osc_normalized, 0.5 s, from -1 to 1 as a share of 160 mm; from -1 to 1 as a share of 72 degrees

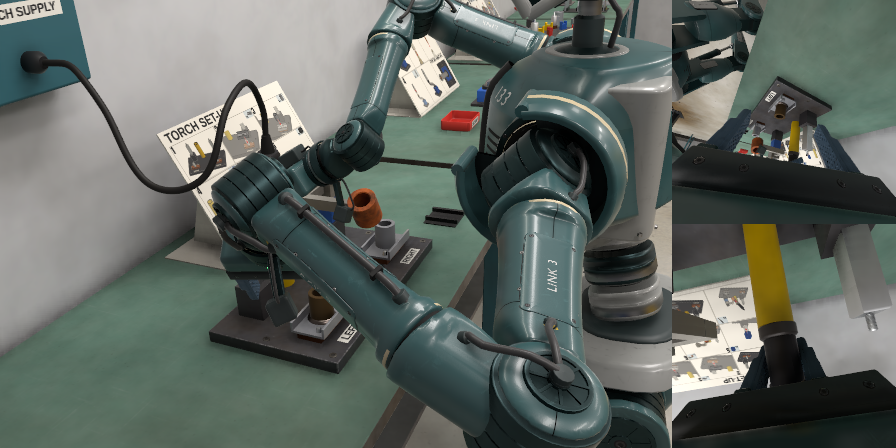R 513 57 1045, 87 -2 -50, 1 100 -3, 36. L 303 338 1065, 18 -55 -82, 95 31 0, 89. Base. Camera -48 914 1460, 41 -81 -42, -91 -42 -7

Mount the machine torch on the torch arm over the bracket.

[0.008, -0.011, 0.124, 0.026, 0.011, 0.002, 1.00, 0.000, 0.000, 0.000, 0.000, 0.000, 0.000, -0.62, 0.000, 0.000, 0.000]
